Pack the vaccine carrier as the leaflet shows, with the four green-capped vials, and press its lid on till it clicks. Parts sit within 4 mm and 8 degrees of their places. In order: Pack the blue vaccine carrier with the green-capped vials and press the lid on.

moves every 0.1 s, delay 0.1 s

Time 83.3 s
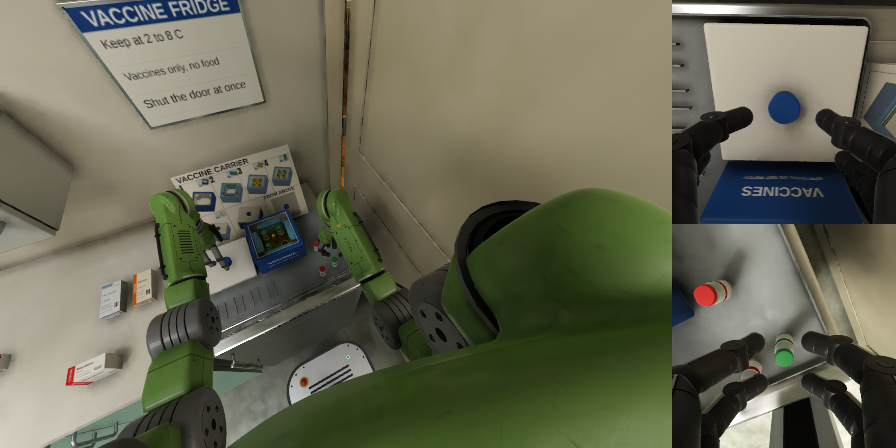C556 R500677342500600500600500501026t518479647i518521647m482522647r482479647e535625274 L399672336500600500457500590047t518531647i518468647m482431647r482551647e431616266

hold
hold
R501507499
R501515500
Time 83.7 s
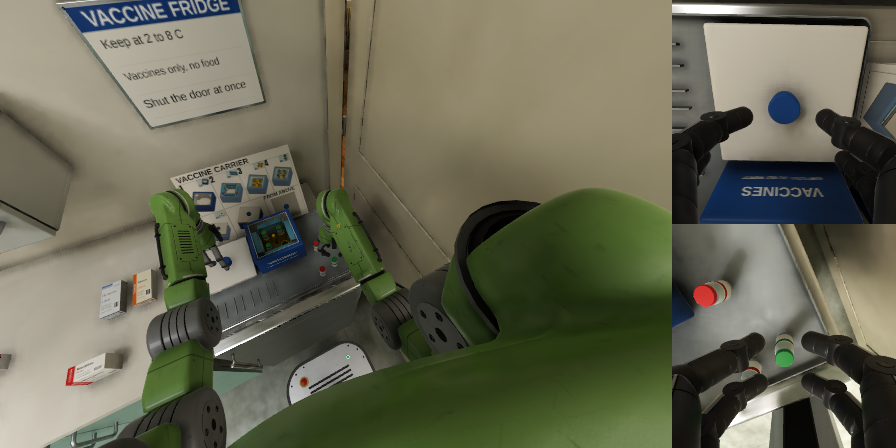C556 R500678342500600500600500501026t518479647i518521647m482522647r482479647e535626274 L399672336500600500457500590047t518531647i518468647m482431647r482551647e431616266

R500518500
R500518500
R500515499
R501511499
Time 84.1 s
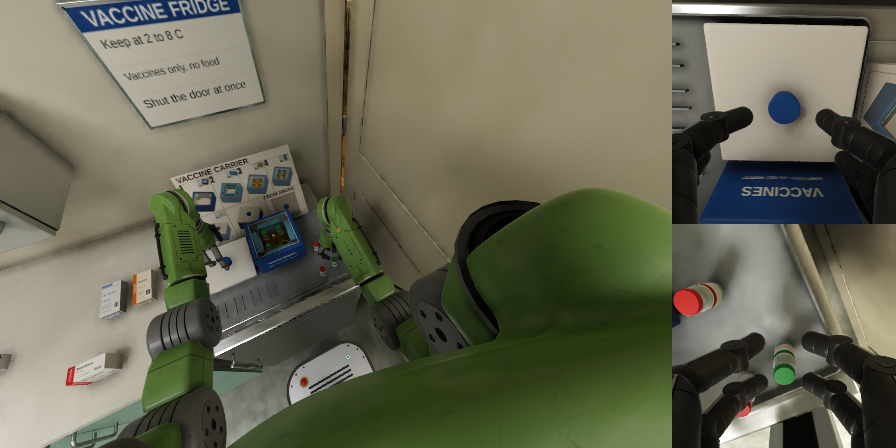C556 R500686342500600500600500501026t518479647i518521647m482522647r482479647e535629274 L399672336500600500457500590047t518531647i518468647m482431647r482551647e431616266

R501505499
hold
hold
R500500499t500503500i500497500m500489500r500511500
hold
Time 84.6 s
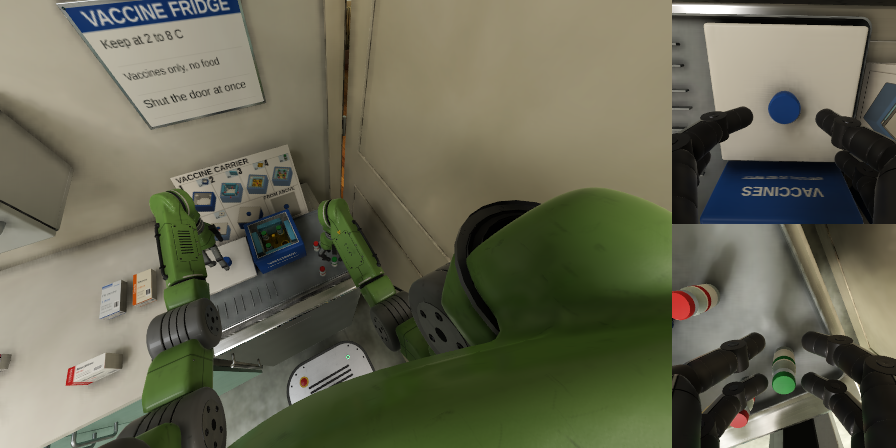C556 R500687342500600500600500501026t518479647i518521647m482522647r482479647e535629274 L399672336500600500457500590047t518531647i518468647m482431647r482551647e431616266

Ri500497500m500489500r500511500
Rm500488498r500512498
Rm500487498r500513498
Rm500486497r500514497
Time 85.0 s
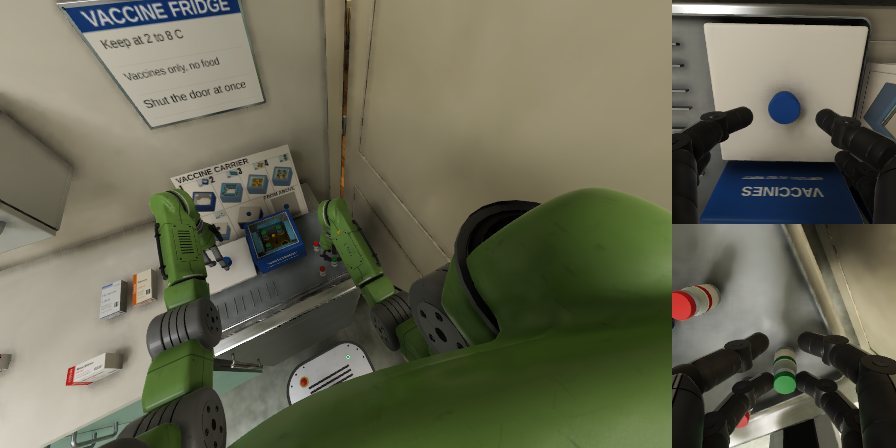C556 R500687343500600500600500501020t518482646i518518647m482516649r482485649e535629274 L399672336500600500457500590047t518531647i518468647m482431647r482551647e431616266

Rr500514496
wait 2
R501490499 L500512499t500498500i500502500m500506500r500495500
R500476499 L500525499m500511500r500489500
R494459501500497500500 L500534499501500500500m500512500r500489500
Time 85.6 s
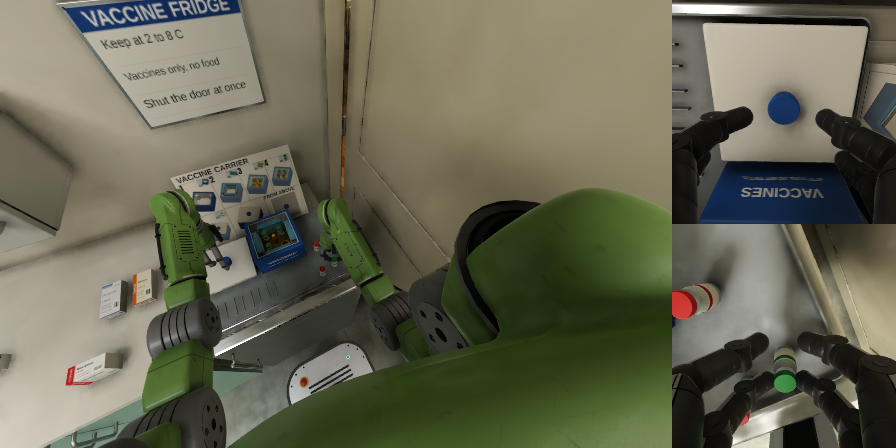C556 R500686342500600500600500501020t518482646i518518647m482516650r482485650e535629274 L399674336500600500457500590046t518531647i518469647m482433647r482550647e431617266

R486448503500491499500 L500535499m500512500r500488500
R472448506500481499500 L500530499m500512500r500488500
R459456509500472500500 L501520499m500512500r500490500
R447470513499463500500 L501510499m500512500r500495500
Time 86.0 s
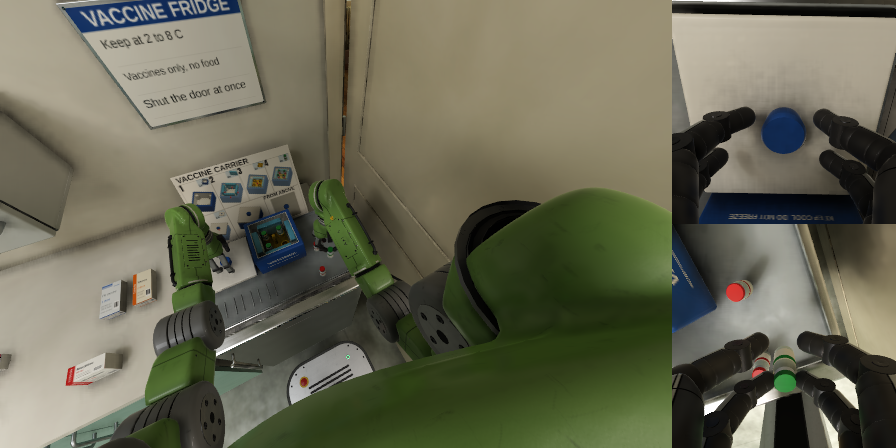C556 R491665345500600501598500520020t518482646i518518647m482516650r482485650e529618281 L399689336500600500457500590043t518529647i518470647m482450647r482534647e431621266

R440484515499459500500 Lm500512500r500497500
R438493515500457500500 Lm500512500
R439497514500458501500 Lm500512500
R446498512500463502500 L500499499t500496499i500506498m500503499r500494498
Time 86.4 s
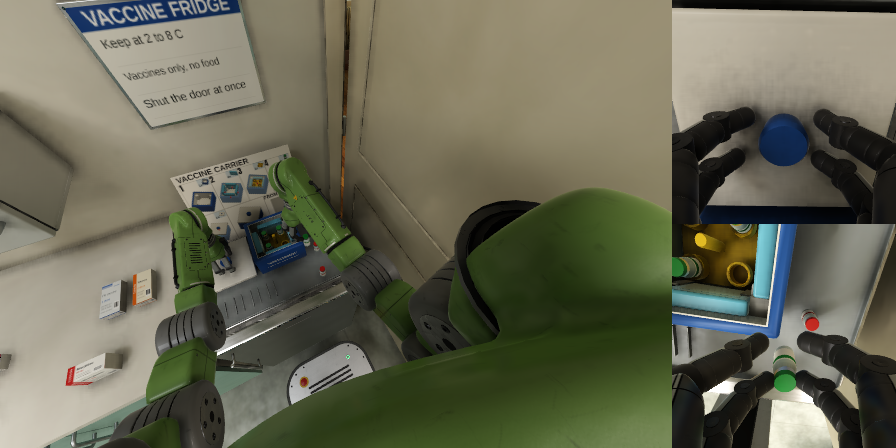C556 R470659350502600500575499566020t518482646i518518647m482516650r482485650e517611291 L399691336500600500457500590043t518529647i518470647m482462647r482530647e431622265

R456499510501469502500 Lt500499500i500501500m500505500r500499500
R470499507501478502500 Lt500501500
R481499504501486502500
R492499502501493502500 Lt500501500r500501500
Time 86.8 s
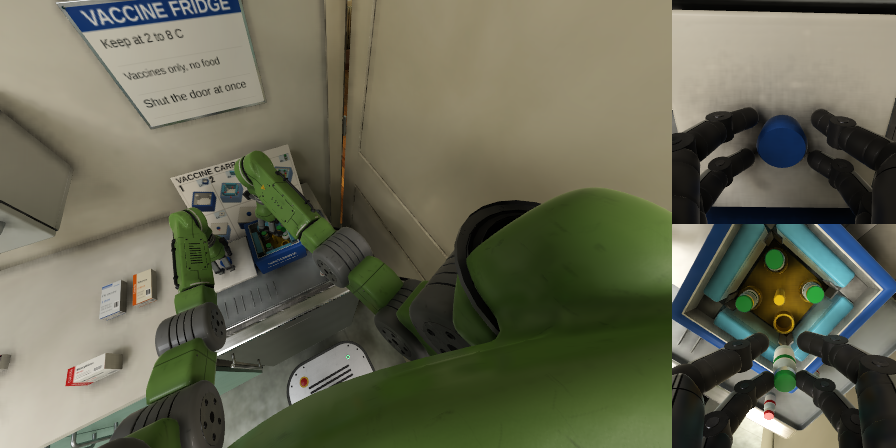C556 R451659354501600499539500592020t518482646i518518647m482516650r482485650e505604300 L399691336500600501457500590040t518528647i518472647m482469647r482528647e432622265

R498500500 Li500499500
hold
hold
R502508499500500500500 Lt500497500i500503500m500503500r500497500
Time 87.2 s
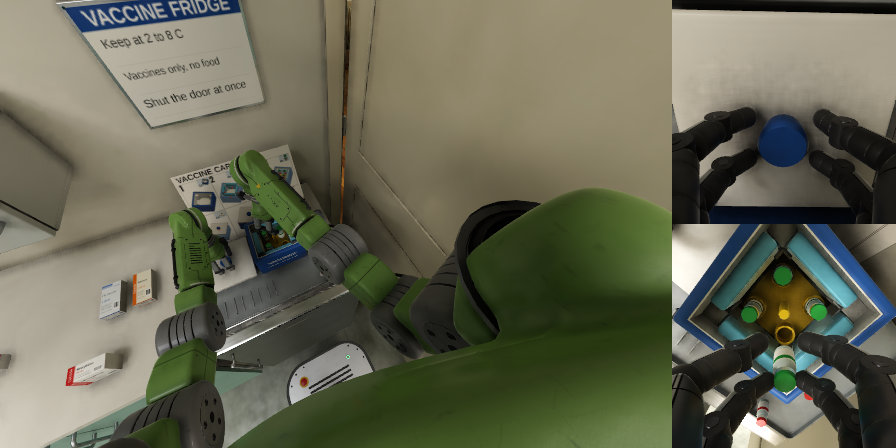C556 R448659355500600500533500594020t518482646i518518647m482516650r482485650e503604301 L399691336500600501457500590042t518529647i518471647m482471647r482529647e431622265

R502519499 Lt500492500i500509500m500508500r500491500
R502528499 Lt500488500i500513500m500512500r500488500
R502530499 Lt500488500i500513500m500512500r500488500
R502527499 Lt500492500i500508500m500509500
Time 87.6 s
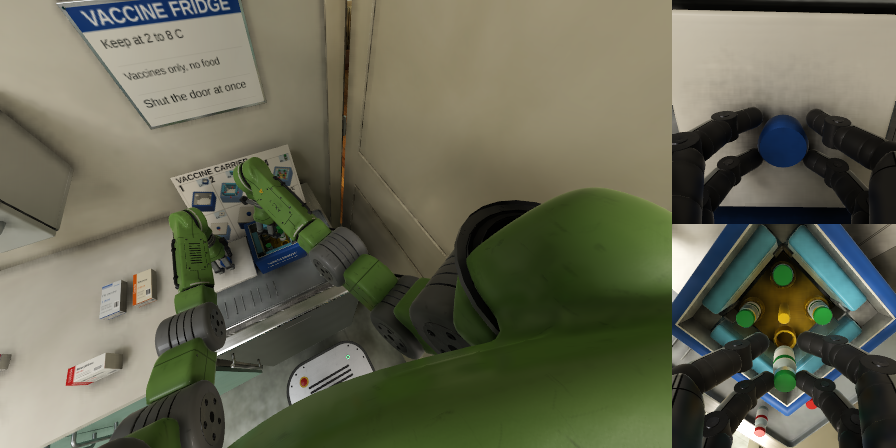C556 R448667355500600500533500595020t518482646i518518647m482516650r482485650e503609300 L399691336500600501457500590023t518519647i518480647m482479647r482520647e432622265

R501521499 Lt500492497i500513495m500513495r500487495
R501516499 Lt500482491i500528485m500527486r500473486
R501512499 Lt500473484i500539474m500538475r500462475
R501507499 Lt500479489i500531482m500530483r500469483
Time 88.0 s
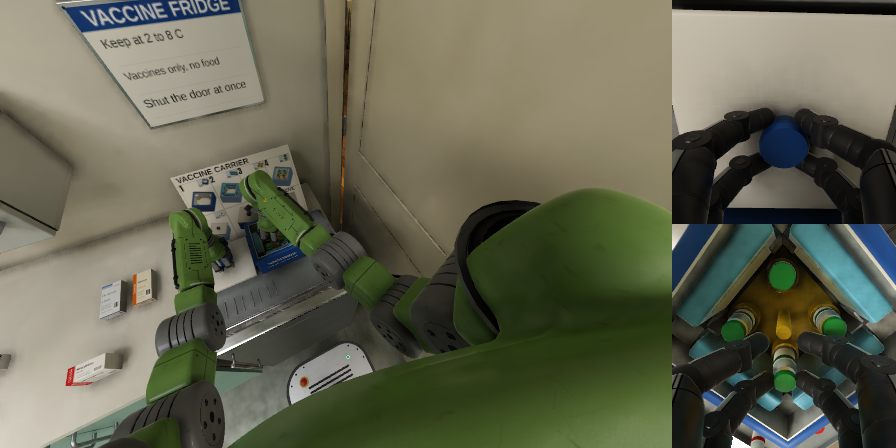C556 R448676355500600500533500595020t518482646i518518647m482516650r482485650e503611300 L399691336500600500457500590012t519514646i518486646m482486645r482514645e432622265

Lr500470483
Lt499481490
Lr500469483
hold
hold
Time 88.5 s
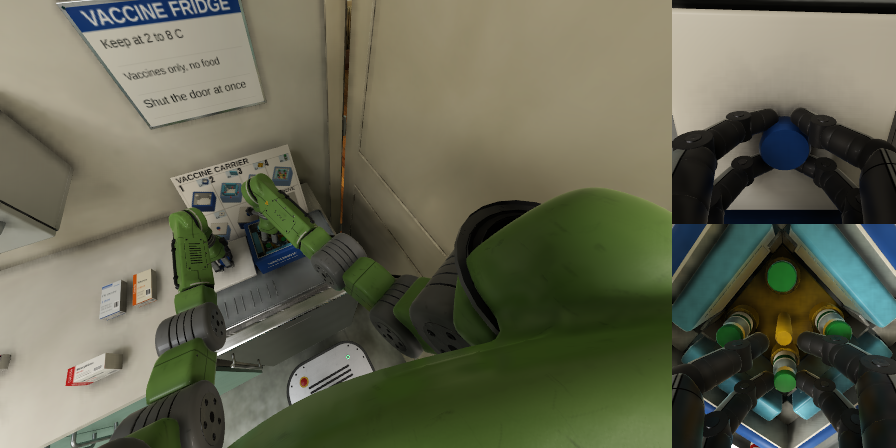C556 R448678355500600500533500594020t518482646i518518647m482516650r482485650e504612300 L399691336500600500457500590008t520512645i518488645m482488644r482513645e432622265

Rm500493498r500507498 L501488499
Rm500499500r500501500 L501474499
R501498499t500499500i500501500m500501500r500499500 L501459499t498479488i500532481m500530482r500467480
R501496499t500498500i500502500m500502500r500498500 L501449499t498476486i500536477m500534479r500463477
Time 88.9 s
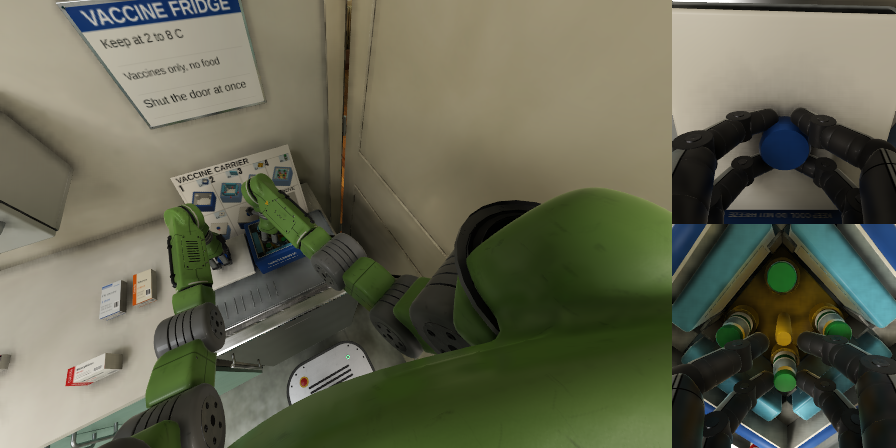C556 R448678355500600500533500594020t518482646i518518647m482517651r482484650e504612300 L399684336500600501457499590008t520512645i518488645m482488644r482513645e432621265

R501488499t500497500i500503500m500502499r500498499 L501448499499500500500t498473484i500539473m500538475r500460473
R503480499t500496500i500504500m500502499r500497499 L501455499t499472482i500541470m500539472r500459470
R508471498500504500500t500496500i500504500m500505498r500494498 L501468499i501541471
R516468495500509500500t500498500i500502500m500506498r500494498 L501479499
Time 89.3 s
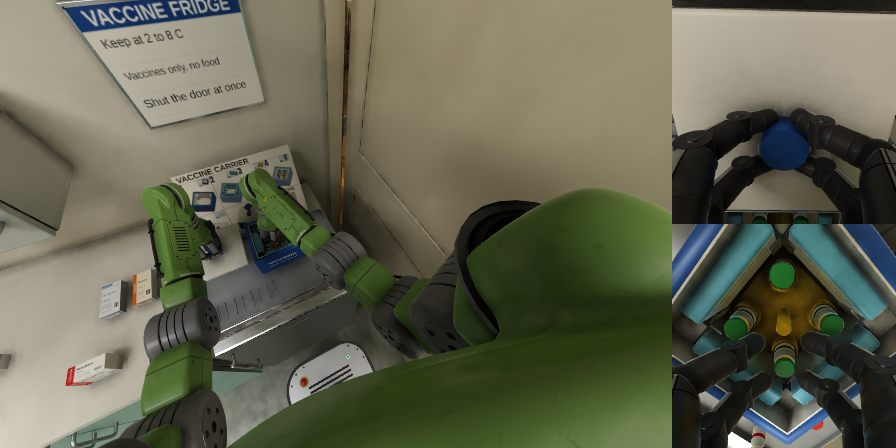C556 R449672355500600500533500594027t518478647i518521647m482519650r482482649e504611300 L399665336500600501457499590007t520511644i518488644m482488644r482512644e431615266

R531475491500517500500t500501500i500499500m500503498r500497498 L502489499
R546487487500525499500t500502500
R556496484499530499500t500502500m500499499r500501499
R560499483499533499500
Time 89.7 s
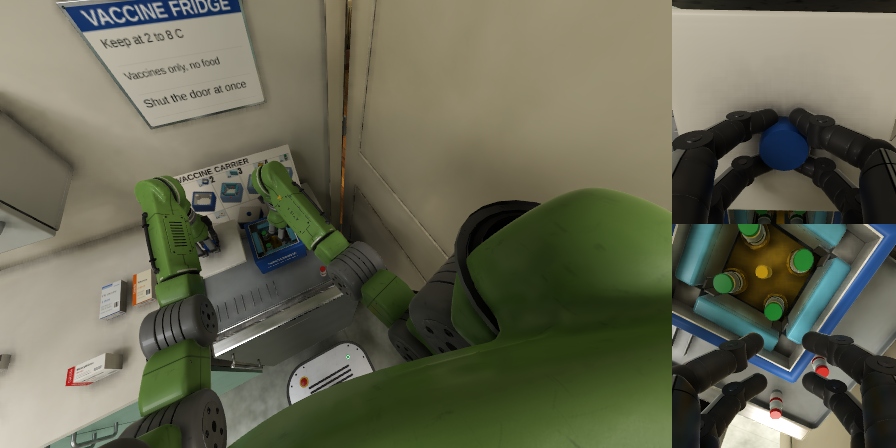C556 R466663350499600501562500578027t518478647i518521647m482522647r482478647e517613292 L399661336500600500457500590007t520511644i518488644m482488644r482512644e431612266

R560500483499534499500
R557500484499533499500
R549501486499528499500 L500499499
R540501488499523499500
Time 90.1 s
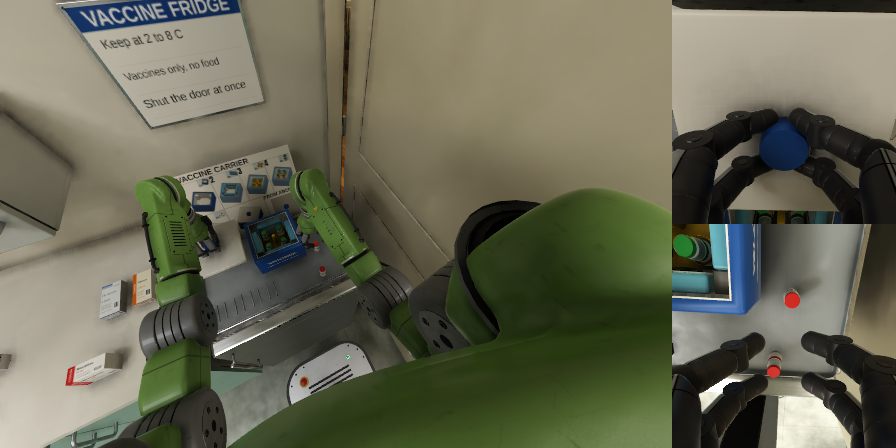C556 R486663345499600501589501546026t518479647i518521647m482522647r482479647e527616283 L399661336500600500457500590007t520511644i518488644m482488644r482512644e431612267

R528500492499516499500 Lt498474484i501541471m501539473r501460472
R519500494499511499500 Li501541471m501539473r501460472
R510500497 Lt498474483i501541470m501539472r501459471
R504500498500502499500 Li501541471m501539473r501459471
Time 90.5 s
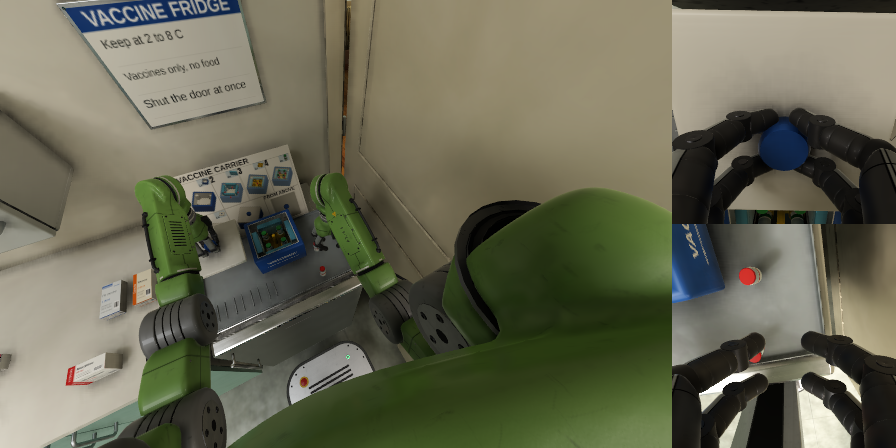C556 R497663342499600500596501527026t518479647i518521647m482522647r482479647e534618276 L399661336500600500457500590007t520511644i518488644m482488644r482512644e431612267

Li501541471m501539473r501459471
Li501541471m501539473r501460472
Li501541471m501539473r501460472
Li501541471m501539473r501459471
L505499501i501541471m501539473r501459471
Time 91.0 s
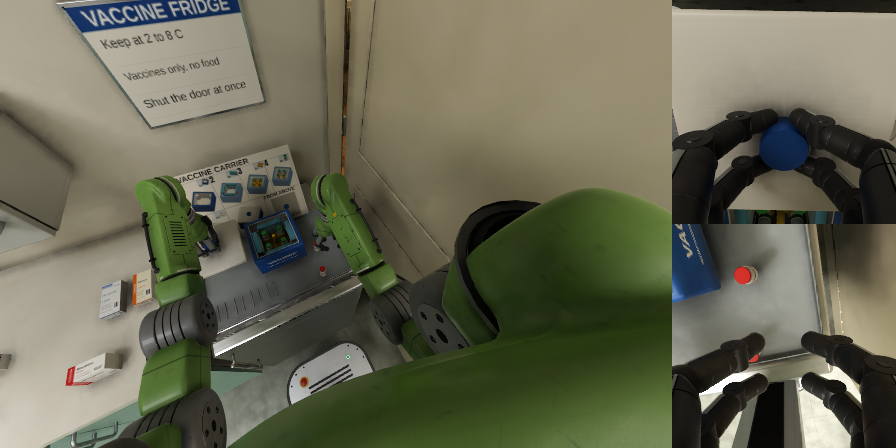C556 R498663342500600500597500526026t518479647i518521647m482522647r482479647e534618276 L399661336500600500457500590007t520511644i518488644m482488644r482512644e431612267

L514499505i501541471m501539473r501459471
L527499512i501541471m502539473r501460471
L540500518i502541471m502539473r502460471
L549500522i502541471m502539473r502459471
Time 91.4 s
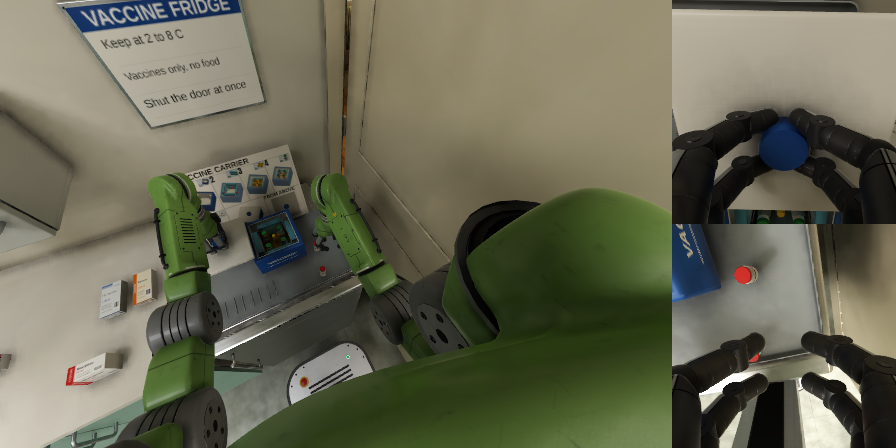C556 R498663342500600500597500526026t518479647i518521647m482522647r482479647e534618276 L407661340500600500457500590007t520511644i518488644m482488644r482512644e433612268

L554501524i502541471m502539473r502459471
L554500524i502541471m502539473r502459471
L551500523501501500500i502541471m502539473r502460471
L544500520i502541471m502539473r502460471
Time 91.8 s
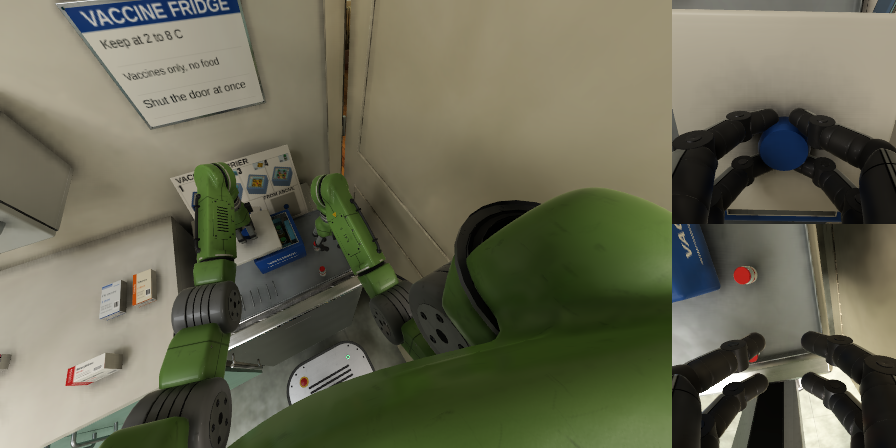C556 R497663342500600500597500526026t518479647i518521647m482522647r482479647e534618275 L429662350500600499457500590007t520511644i518488644m482488644r482512644e441611274

L535500515i502541471m502539473r502460471
L524502509i502541471m502539473r502459471
L513506505t497474484i502541471m502539473r502459471
L506509501i502541471m502539473r502459471
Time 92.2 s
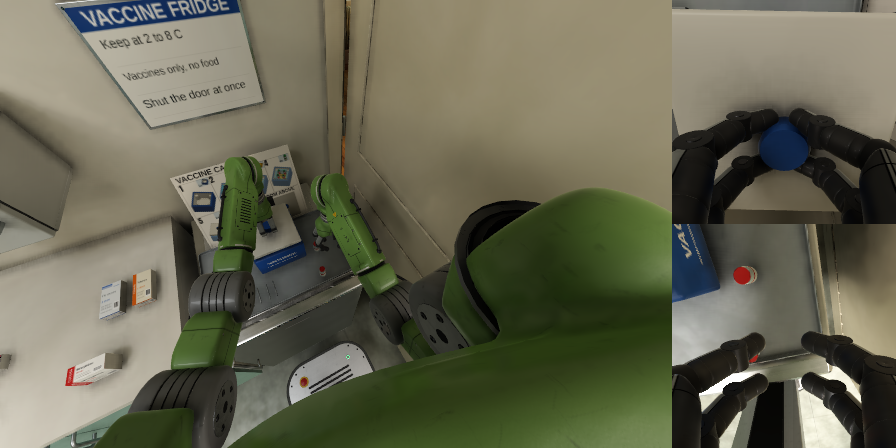C556 R497663342500600500597500526026t518479647i518521647m482522647r482479647e534618275 L442663357500600500457500590007t520511644i518488644m482488644r482512644e447610280

L501508499i502541471m502539473r502460471
L500508498i502541470m502539472r502460471
L500508499i502541471m502539473r502460472
L500508499i502541471m502539473r502460472
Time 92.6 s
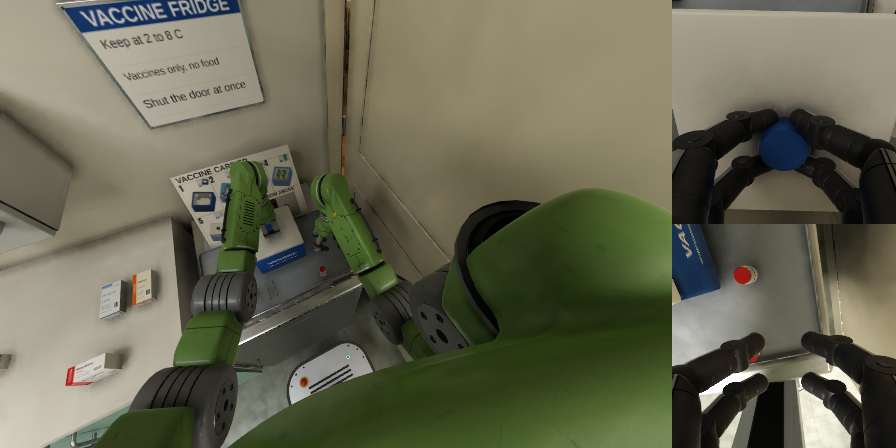C556 R498663342500600500597500526026t518479647i518521647m482522647r482479647e534618276 L443668357500600500457500590007t519511644i518488644m482488644r482512644e448611280

L500508499i502541471m502539473r502460472
L500510498i502541471m502539473r502460471
L500514498i502541471m502539473r502460471
L500515498i502540471m502539473r502460471
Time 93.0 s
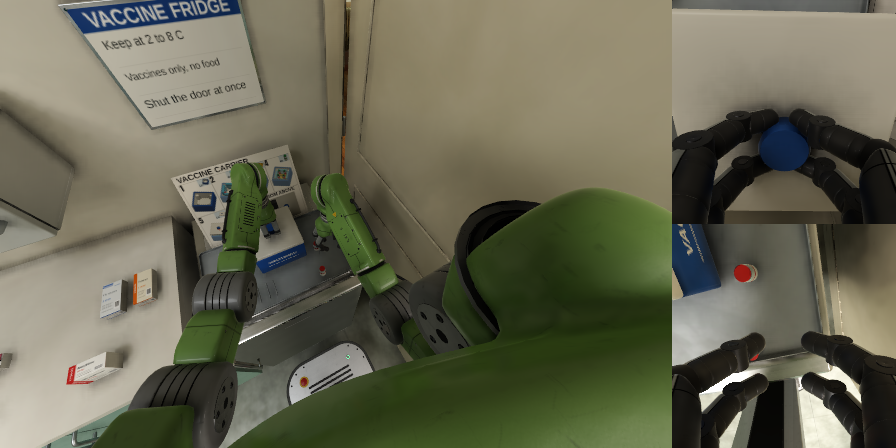C556 R497663342500600500597500526026t518479647i518521647m482522647r482479647e533618277 L442669359500600501457499590007t519511644i518488644m482488644r482512644e447612282

Lt499473483i500541471m500539472
hold
hold
L500509499t499486493i500523489m500522489r500477489
L501504499t499500500i500501500m500501500r500499500
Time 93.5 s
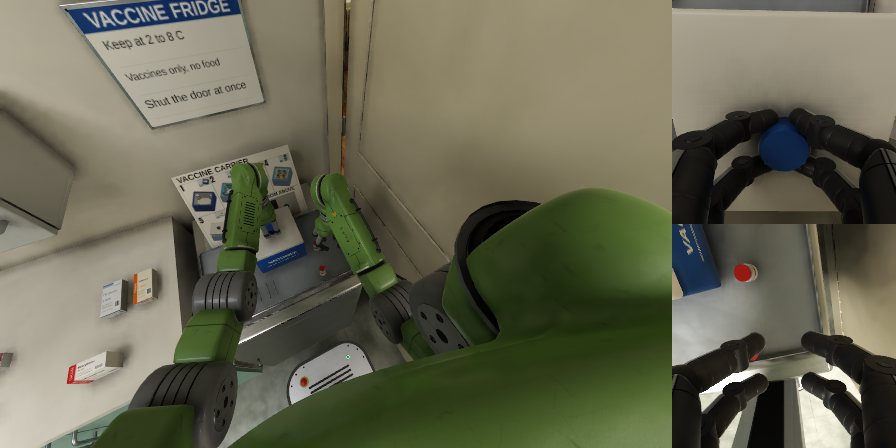C556 R497663343500600500597500526026t518479647i518521647m482522647r482479647e533618277 L442669359500600501457499590006t520511644i518488644m482489644r482512644e448612282

L501502499t499501500i500499500m500499500r500501500
L501500498t499502500i500499500m500499500r500501500
L501492498t499502500i500499500m500499500r500501500
L501480497t500503500i500499500m500499500r500502500
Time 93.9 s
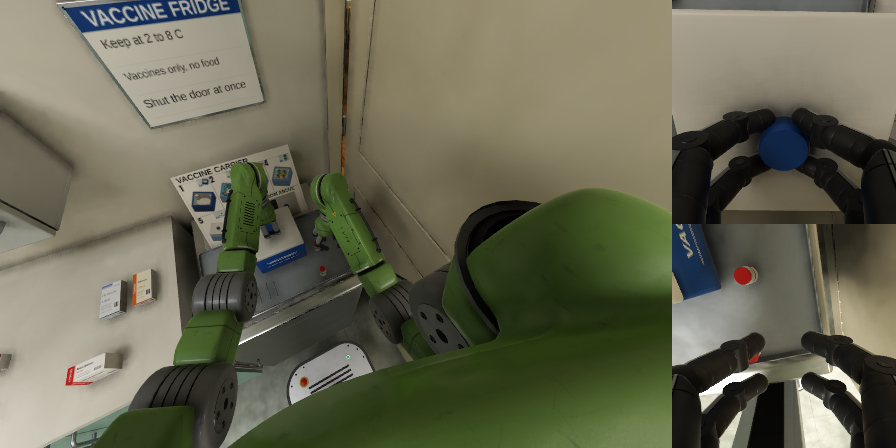C556 R497663342500600500597500526026t518479647i518521647m482522647r482479647e534618276 L443668357500600500457500590013t520514644i518485645m482486644r482515645e448611280

L499468494t499510501i500490501m500490501r500510501
L496463486t499518501i500482501m500482501r500518501
L491475470t499521501i500479501m500479501r500521501
L485486458t499514501i500486501m500485501r500514501
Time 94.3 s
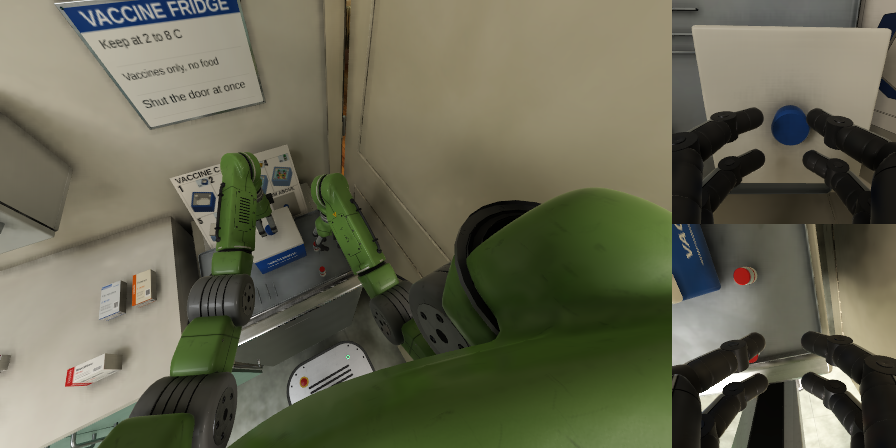C556 R497663342500600500597500526026t518479647i518521647m482522647r482479647e534618275 L442656353500600501457499590039t519528646i518473646m482473646r482527646e448609278

L484494456
L486496461
L489498471
L493499481
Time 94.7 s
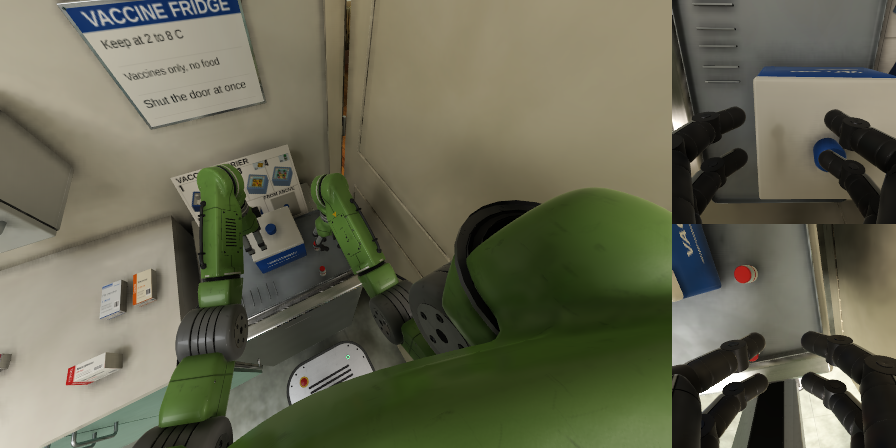C556 R498663342500600500597500526026t518479647i518521647m482522647r482479647e534618276 L436653337500600502457498590059t518538646i518463647m482462646r482537647e446613262

L497499490
hold
L500500498
hold
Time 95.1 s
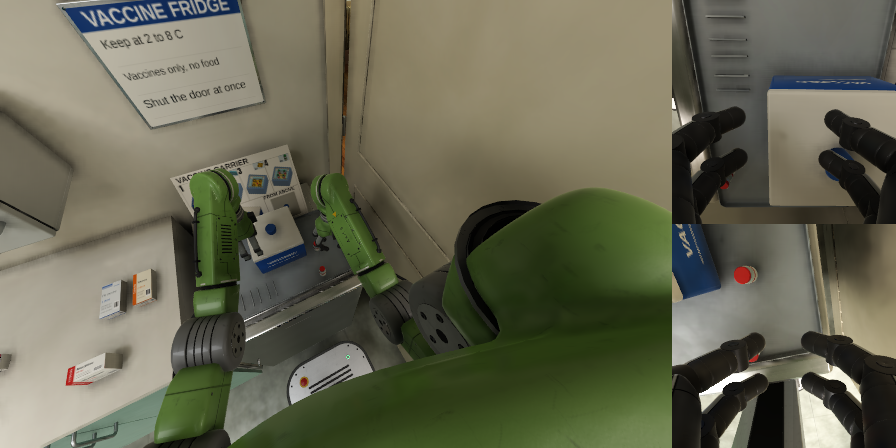C556 R497663342500600500597500526026t518479647i518521647m482522647r482479647e534618276 L435653334500600501457499590059t518538646i518463647m482462646r482537647e446613260

hold
hold
hold
L500500498
